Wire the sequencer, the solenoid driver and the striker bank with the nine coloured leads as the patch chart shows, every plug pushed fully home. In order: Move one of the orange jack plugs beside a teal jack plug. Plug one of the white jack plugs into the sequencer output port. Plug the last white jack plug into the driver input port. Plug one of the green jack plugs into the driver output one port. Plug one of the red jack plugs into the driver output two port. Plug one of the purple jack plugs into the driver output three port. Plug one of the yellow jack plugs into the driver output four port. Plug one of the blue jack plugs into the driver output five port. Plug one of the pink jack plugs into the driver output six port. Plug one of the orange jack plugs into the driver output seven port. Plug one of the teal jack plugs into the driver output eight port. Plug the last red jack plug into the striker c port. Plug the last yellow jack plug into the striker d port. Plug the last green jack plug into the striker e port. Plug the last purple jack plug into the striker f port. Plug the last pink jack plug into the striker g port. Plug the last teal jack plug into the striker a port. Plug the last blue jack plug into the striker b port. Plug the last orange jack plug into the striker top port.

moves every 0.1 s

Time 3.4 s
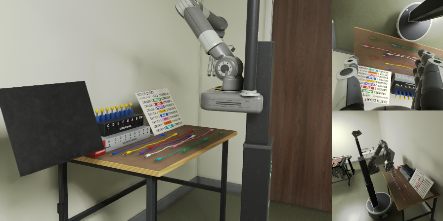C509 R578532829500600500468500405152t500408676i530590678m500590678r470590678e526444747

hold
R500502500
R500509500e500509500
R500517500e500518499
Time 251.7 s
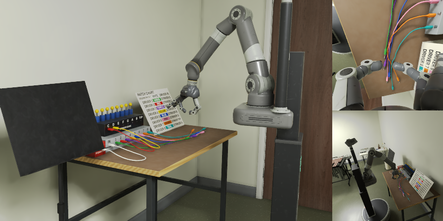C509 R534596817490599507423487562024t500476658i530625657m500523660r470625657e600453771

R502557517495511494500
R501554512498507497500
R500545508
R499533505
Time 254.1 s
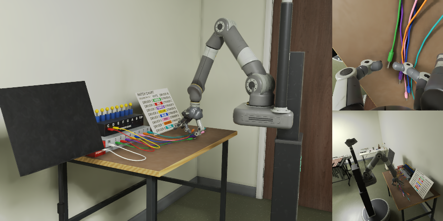C509 R541625816495600506436492576024t500476658i530625657m500523660r470625657e582468787

R494492496
R498497499500501500500
hold
hold
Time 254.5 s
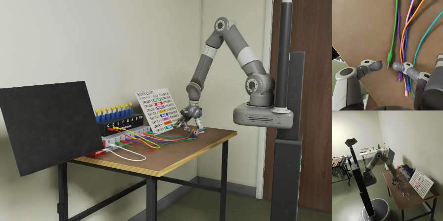C509 R540623816495600506437492578024t500476658i530625657m500523660r470625657e582467785

R498507501500505500500
R496514503500509500500
R495517504500508500500
R496516503500507500500
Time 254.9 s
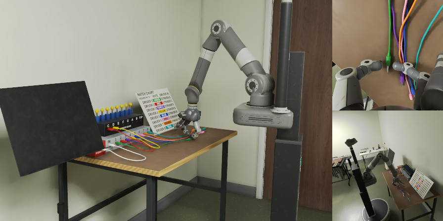C509 R539629817496600506446493584024t500476658i530625657m500523660r470625657e577471786

R499514501
R499511500500502500500t500504500m500496500
R499509500t500505500m500495500
R500507500m500495500
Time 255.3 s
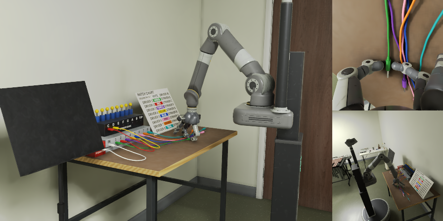C509 R538634817497600506449493586017t500479658i530625657m500519660r470625657e573475788

Rt500503500m500495500
R500501500t500502501m500495500
Rt500502501m500495500
Rt500503501m500495500
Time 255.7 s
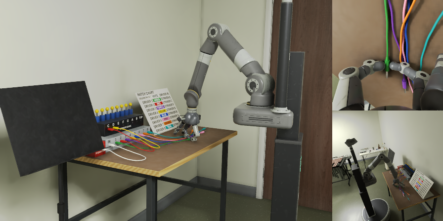C509 R538634817497600506449493586010t500481658i530625657m500515661r470625657e573475788

Rt500499500m500499499
R500500500t500506497i500497503m500489494r500497503
R498492499t500512493i500493506m500479487r500493506
R496481496t500517490i500493506m500472481r500493506
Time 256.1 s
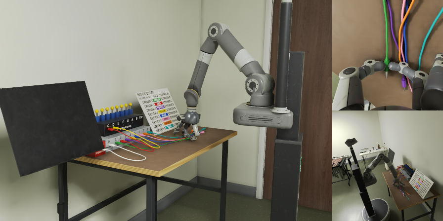C509 R538632816497600506449493586006t500483657i530621661m500512659r470621661e573474788

R492465488501498501500i500492506r500492506e517476482
R487453480501495501500t500517490i500492506r500492506
R486448475502490501500i500492506r500492506
R485449473503486502500i500492505r500492505
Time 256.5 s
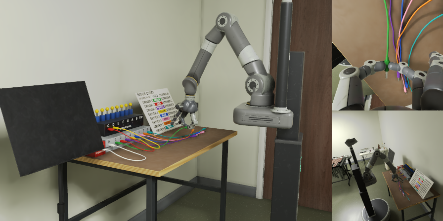C509 R532611808493599508440489579005t500483657i530612668m500511659r470611668e582462776

R484450472504482503500i500492505m500474482r500492505
R483451471504480503500i500492505r500492505
R481453470504479504500i500492505r500492505
R479455470504478504500
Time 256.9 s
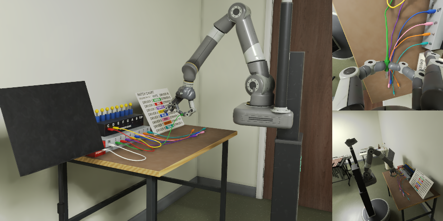C509 R524590795484598512420480557005t500483657i530602674m500511659r470602674e595451760

R476456471503477505500
R472459472502477505500
R469465473502476506500
R466470475502476506500
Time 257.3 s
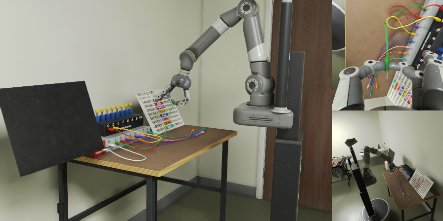C509 R512573782472596509407471524005t500483657i530600675m500511659r470600675e604447750

R464478478501476506500
R461485481500476507500
R459493485499476507500
R458500488498476507500
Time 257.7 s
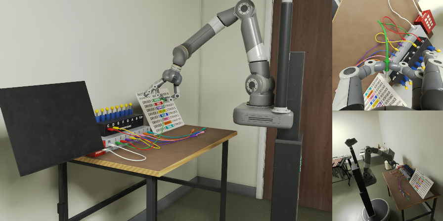C509 R495567774462593498408462490005t500483657i530600675m500511659r470600675e601448753

R457509490498476507500
R457516494497476507500
R457523496497475506500e466529551
R457529500497476506500e461535546
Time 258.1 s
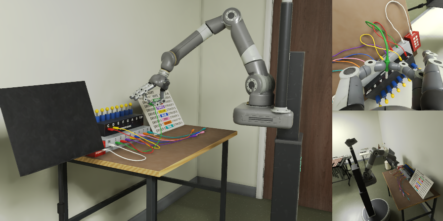C509 R476575771459589480421455458005t500483657i530600675m500511659r470600675e588457772

R459535502496476506500e458541540
R461539503495476506500e456547535
R462542506495476505500e454552530
R464544508496477505500e453557524
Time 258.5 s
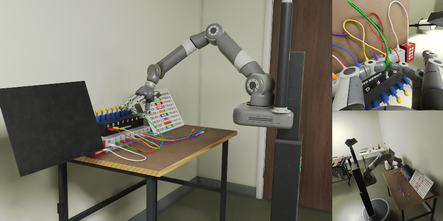C509 R459592772465584459444446437005t500483657i530600675m500511659r470600675e568477787

R467544509496481504500e459559520
R470540509497485503500e465559516
R478530509498492502500e476544509
R486518507499498501500
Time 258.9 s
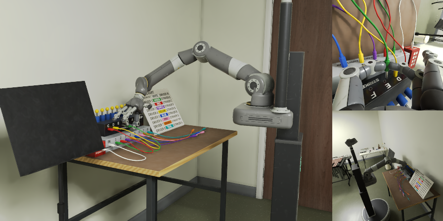C509 R448607776471581449459442430005t500483657i530600675m500511659r470600675e553501793

R493507504
hold
hold
hold
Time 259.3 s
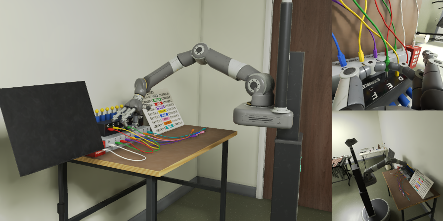C509 R446608776471581450459442430005t500483657i530600675m500511659r470600675e551504793

R497501502
R494502504
R493502505
R492500505
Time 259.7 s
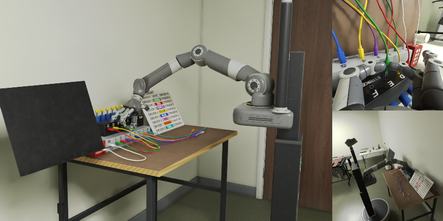C509 R444609778471581450459442430005t500483657i530600675m500511659r470600675e550506793

R491499505
R490500506
R489500507
R489499507
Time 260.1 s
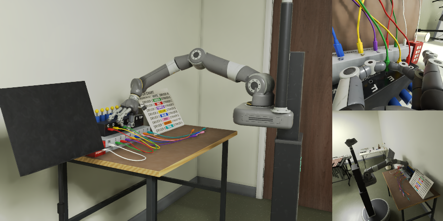C509 R440609780471581450459442430005t500484657i530600675m500512659r470600675e547511792

R489499507
R489499508
R489499508501500501500
R491500507
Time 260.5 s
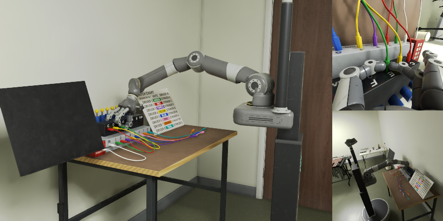C509 R437609782471581450459442430005t500484657i530600675m500512659r470600675e545515791

hold
hold
hold
R498499502t500508496m500485492
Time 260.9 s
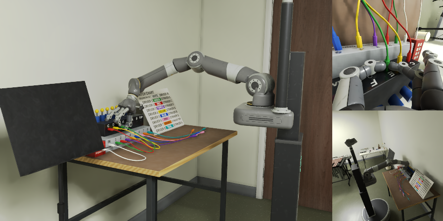C509 R437609782471581450459442430005t500484657i530600675m500512659r470600675e545516791

R502498500t500499500m500499500
R502498499t500498500m500501500
Rt500497499m500502499
Rt500497499m500503499
